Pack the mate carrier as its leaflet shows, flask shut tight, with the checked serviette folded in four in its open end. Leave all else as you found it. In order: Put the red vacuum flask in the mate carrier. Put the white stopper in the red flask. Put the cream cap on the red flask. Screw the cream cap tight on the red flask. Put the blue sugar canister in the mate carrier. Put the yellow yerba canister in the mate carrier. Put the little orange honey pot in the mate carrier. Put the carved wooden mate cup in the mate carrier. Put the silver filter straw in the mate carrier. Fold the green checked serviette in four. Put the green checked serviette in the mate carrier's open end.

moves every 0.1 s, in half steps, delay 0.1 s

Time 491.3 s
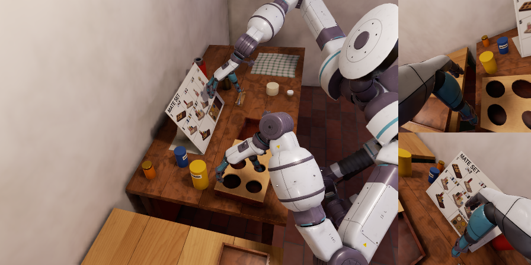C543 R504708539500600500401500487119t521487652i530630654m506630655e610629623 L509705410500600500599500513119t521513652i530370654m506370654e573720330

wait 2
R498498502
R497496506
R495496511500502502500
R494494515
R494492519500504502500
R491488523500504502500
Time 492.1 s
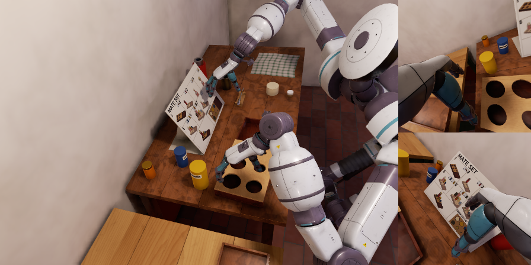C543 R503708542499600500401499488119t521487652i530630654m506630655e611630624 L509705410500600500599500513119t521513652i530370654m506370654e573720330

R489488527500504502500
R490488531502506502500
R488486536502506504500
R489482540500506504500
R487482544500506504500
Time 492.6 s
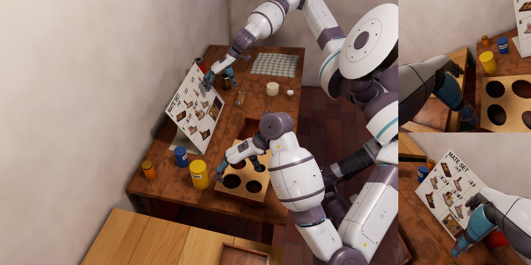C543 R500704549497600501400497493119t521487652i530630654m506630655e615633626 L509705410500600500599500513119t521513652i530370654m506370654e573720330

R487482546500508504500
R486482548502508504500
R488482550502508504500
R488482554500508502500e520522512
R488482556500508502500e518530514
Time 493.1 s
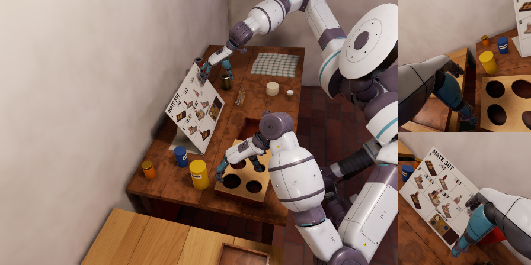C543 R496699563493600501400493500119t521487652i530630654m506630655e621639629 L509705410500600500599500513119t521513652i530370654m506370654e573720330

R489482558500508504500e518528512
R489484558500508504500e517526510
R489484558500508502500e515526510
R491486557500508502500e511532511
R491488557500508502500e511534511
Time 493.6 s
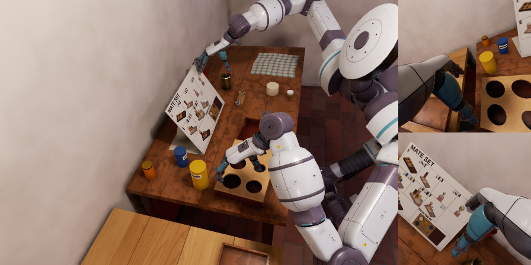C543 R493695577491600501401491507119t521487652i530630654m506630655e625645632 L509705410500600500599500513119t521513652i530370654m506370654e573721330

R491490557500506502500e509536511
R491492557498506500500e505536509
R490492556498506500500e501536508
R492496551498506500500e501538508
R490496550500506500500e499538508
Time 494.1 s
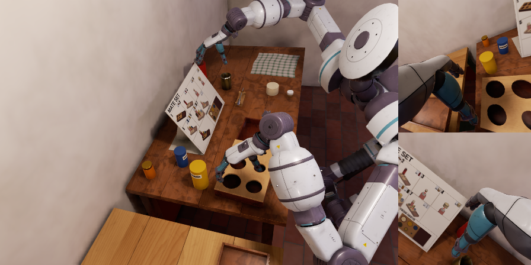C543 R491692592490599500401490513119t521487652i530630654m506630655e627655634 L509705410500600500599500513119t521513652i530370654m506370654e573721330

R490496548500504500500e495536507
R489500546498504498500e491536505
R489500544e493536505
R489502540500502498500e486536504
R488500536500502498500e482532502
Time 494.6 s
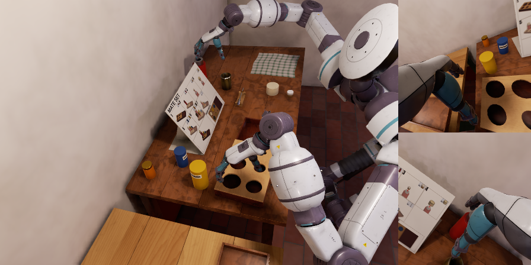C543 R488691605490600498402491517119t521487652i530630654m506630655e626664636 L509705410500600500599500513119t521513652i530370654m506370654e573720330

R486500532498500498500e482534502
R485500530e480528500
R485500526500500498500e480526500
R485500524500500496500e476522499
R482498520500498496500e473518497
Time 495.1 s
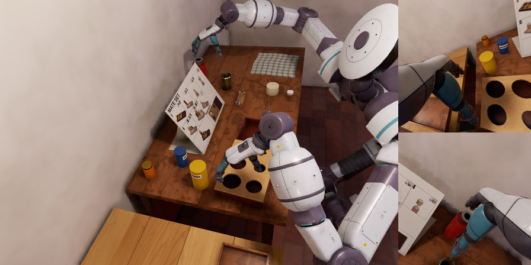C543 R484692613492600496402493517119t521487652i530630654m506630655e622672636 L509705410500600500599500513119t521513652i530370654m506370654e573720330

R482498518e474518499
R482496516500496498500e474516499
R484494514e473512497
R483494510502496498500
R483492510
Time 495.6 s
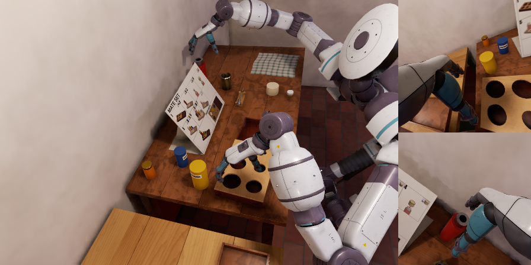C543 R479691618495600495401496514119t521487652i530630654m506630655e613677635 L509705410500600500599500513119t521513652i530370654m506370654e573720330

R483490508502496498500
R483490506502496498500e475502495 Le500498500
R485490506502496498500e477498495
R485484506502496498500e473496495
R485484506502496498500e473496493
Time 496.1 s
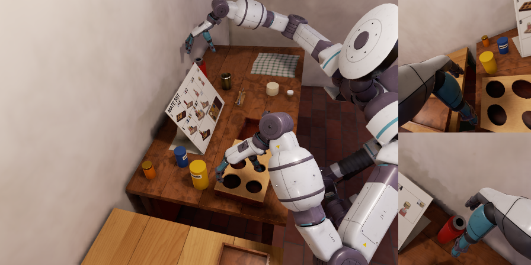C543 R476688620497600496401497511119t521487652i530630654m506630655e608678634 L509705410500600500599500513119t521513652i530370654m506370654e573720330

R486488504e479494494 Le500498500
R488488503502498498500e479496494
R490484503504496500500e481496496
R490486503e484494498
R490488503502498500500e486494498
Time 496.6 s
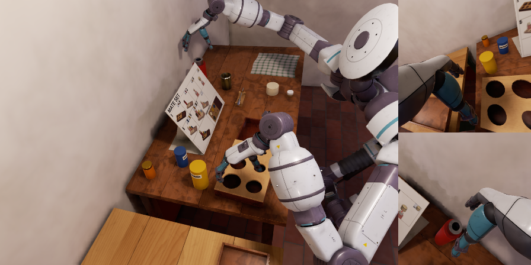C543 R472684621499600498400499507119t521487652i530630654m506630655e602677632 L509705410500600500599500513119t521513652i530370654m506370654e573720330

R492488501502498498500e485492496 Le498500500
R494488501502498498500
R494488501502498500500
R494492501502498500500
R496494502
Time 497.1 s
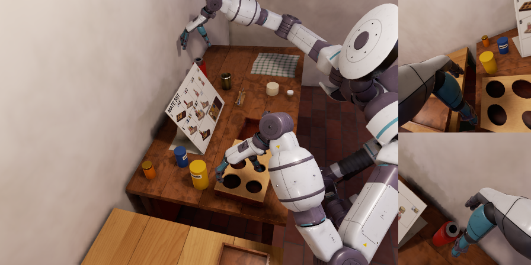C543 R470681622500600499400500506119t521487652i530630654m506630655e598676631 L509705410500600500599500513119t521513652i530370654m506370654e573720330

R498494502
R498496500
hold
R500498500
hold
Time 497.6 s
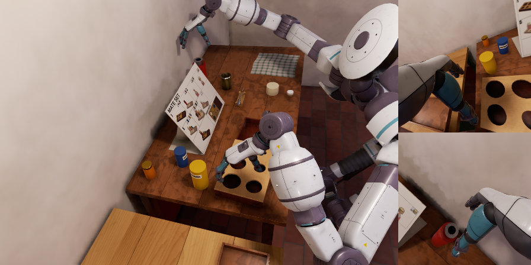C543 R470680622500600500400500505119t521487652i530630654m506630655e597676631 L509705410500600500599500513119t521513652i530370654m506370654e573720330

hold
hold
R502520498t500502501i500498501m500497500 L490500487506502499500t500498501i500502501m500503500e518492480
R504542496t500504501i500495501m500495500 L481502472514506498500t500496501i500505501m500505500e541482457
R505566491m500495500 L468502453524510497500m500505500e565472436
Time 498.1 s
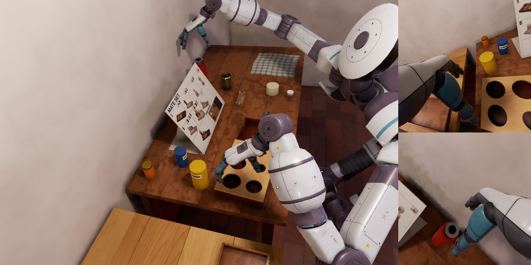C543 R470683622500600500400500505119t521488652i530628654m506629654e598676631 L508706409500600503599499512119t522512652i530372654m506372654e574719328

R507580487500498500500t500505501i500495500m500495500 L457500441530512496500t500495501i500505500m500505500e571484439
R505588491t500503501i500499500m500499500 L448498432536512496500t500494500i500504500m500505500e565504456
R502582498t500510502i500495501m500498500 L443498430538514496500t500495501i500502500m500501500
R500578502t500501500i500499500 L443502430538514498500t500486502i500508502m500504501
R500572502t500501500i500498500 L447506430538514498500t500499500i500501500m500501500
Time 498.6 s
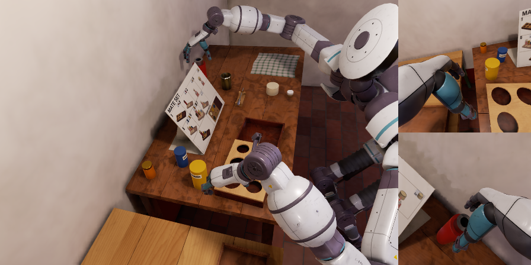C543 R471703620500600500400500505105t522497655i530621655m506623654e606678634 L496705394507595530600493498105t522504654i530379655m506378654e589718316

R500560502t500509501i500493501m500495500 L447508430536512496500t500493501i500505501m500504500
R500546500t500498499i500500499m500499500 L445506430536512496500t500506499i500496499m500500499
R500526500t500500499i500499499m500496500 L444506432536514496500t500505499i500497499
Rt500500498i500497499m500494500 L442506432536514496500i500497499m500499500
Rt500507499i500492500m500491500 L442508436536514496500
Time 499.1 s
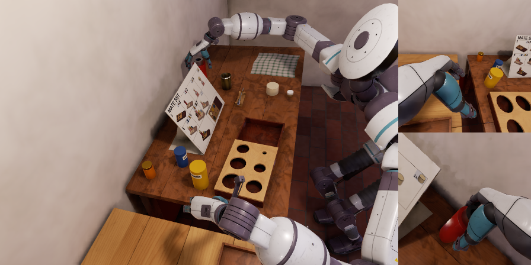C543 R471716620500600500400500505100t522498654i530618654m506619654e609680634 L482706377517580558598492483102t522503654i530380655m506380654e591724317

Rt500509500i500490500m500490500 L444508436536512496500
Rt500510500i500490500m500489500 L446510436534512496500
Rt500511500i500490500m500489500 L448508436534514496500
Rt500511500i500499500m500490500 L449508440532514496500
Rt500499500i500499500m500499500 L451506443530512496500
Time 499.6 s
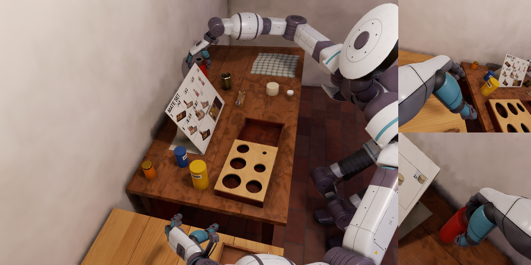C543 R471715620500600500400500505072t522511653i530605654m506603655e609680634 L467707359530553579594497467104t521504653i530380655m506380654e575723329

Rt500510500i500492500m500497499 L461502458524508495500
Rt501522498i500483499m500493498 L475500473516506496500
Rt501531496i500479498m500490498 L488498487
L498498496
Rt502532495i499478497m500488498 L500498498498500500500
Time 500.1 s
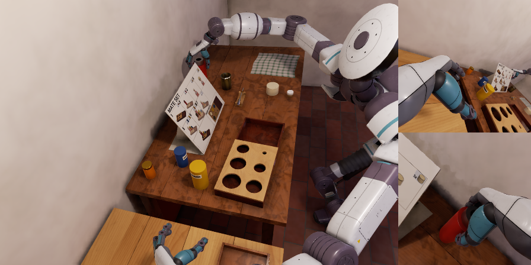C543 R471716620500600500400500505070t521513653i530603655m506603654e609680634 L461707352535542584592500462104t521504653i530380655m506380654e566716335

hold
L500500500
R500496500
R500480500
R500456500
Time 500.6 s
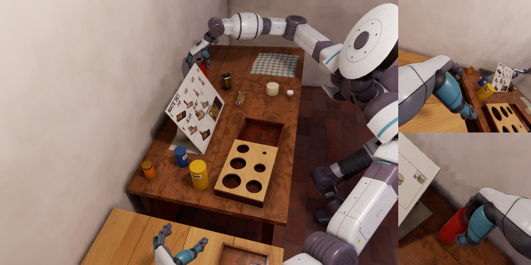C543 R471715620500600500400500505069t522513653i530603654m505603654e609680634 L461707352535542584592500462104t521504653i530380655m506380654e566716335

R500424500
R502400498
R500386498
R502382498e465482490 Le498500500
R511390489e471480491
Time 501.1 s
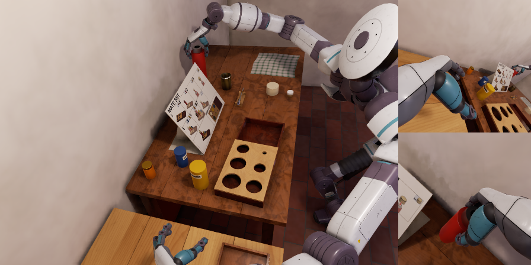C543 R471693620500600500400500505069t522513653i530603654m505603654e604678633 L461707352535542584592500462104t521504653i530380655m506380654e566716334

R525394473e483482492
R548418450502498500500e504488500
R567446434502496500500
R578476426500494500500
R582494424498494498500
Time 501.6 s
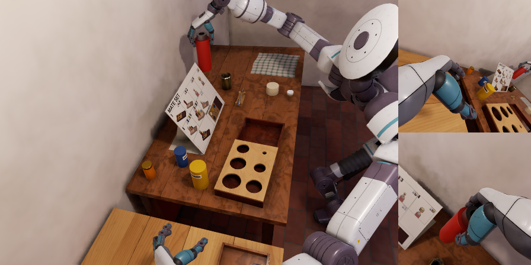C543 R484672607499600501400499502069t522513653i530603654m505603654e606675634 L461707352535542584592500462104t521504653i530380655m506380654e566716335

R577502420498496498500
R570502413500496498500
R559504404500494498500
R550504397498494498500
R540506393498494498500
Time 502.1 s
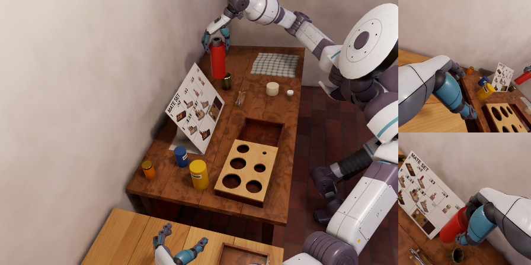C543 R501673586499600501400499498069t522513653i530603654m505603654e614676635 L461707352535542584592500462104t521504653i530380655m506380654e566716335

R531508390
R523510389498494498500
R515512389498494498500
R509510390500494498500e442488485 Le500500500
R505510391500494498500
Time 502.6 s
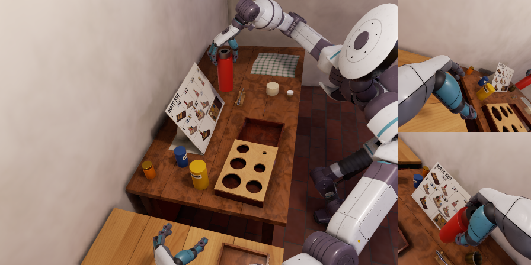C543 R507676558500600500400500494069t522513653i530603654m505603654e606675634 L461707352535542584592500462104t521504653i530380655m506380654e566716335

R503510389498494500500
R499514389498494500500
R495514392500494500500e419486465
R493512392500494498500
R493514390498494500500
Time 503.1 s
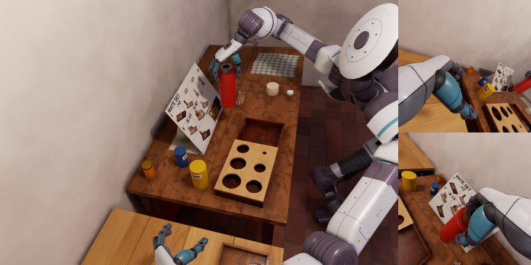C543 R507680526500600501401500488069t522513653i530603654m505603654e581671624 L461707352535542584592500462104t521504653i530380655m506380654e566716335

R493516388498494500500
R493514388e408486440
R495512388500496500500e409480430
R497512388500494500500e415484430
R497512388500494500500e416486423
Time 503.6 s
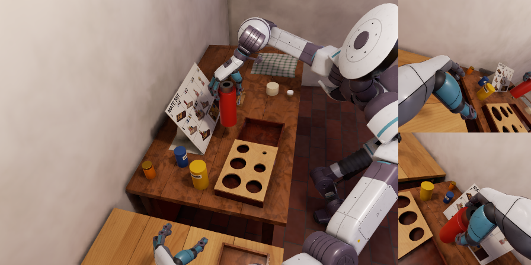C543 R505684499500600500401500485069t522513653i530603654m505603654e562668611 L461707352535542584592500462104t521504653i530380655m506380654e566716335

R495512388498494500500e422488421
R493514390e426492416
R491514390500496502500e429490410
R491516392500494502500e435496411
R493514390e441492408
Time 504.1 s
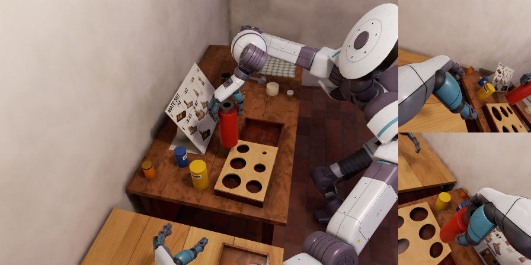C543 R503689466500600501402500480069t522513653i530603654m505603654e537665583 L461707352535542584592500462104t521504653i530380655m506380654e566716335

R493512392498496500500e447492406
R491510390498494500500e450496401
R491512392e456498402 Le502500498
R494516400500496502500e463500408
R498520414498494502500e473504425
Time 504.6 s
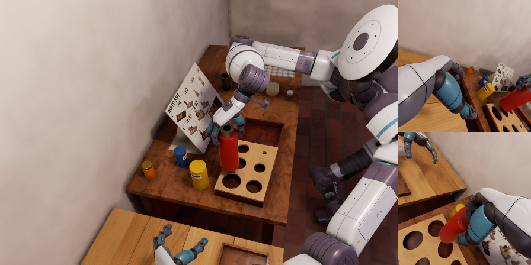C543 R501693440501600500403501476069t522513653i530603654m505603654e526664562 L461707352535542584592500462104t522504653i530380655m506380654e566717334

R501532443e482516454
R499532472e491516477
R497520492
hold
hold
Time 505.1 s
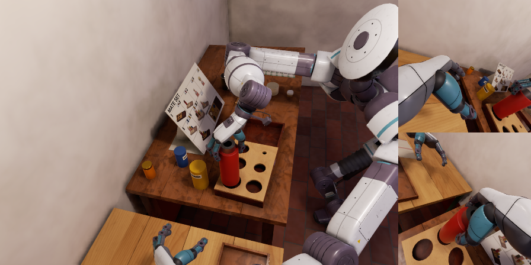C543 R501700429501600500403501474069t522513653i530603654m505603654e522666550 L461707352535542584592500462104t522504653i530380655m506380654e566716334

Rt501531495m502488498
R502498500
R506506499
R510514499
R508520499
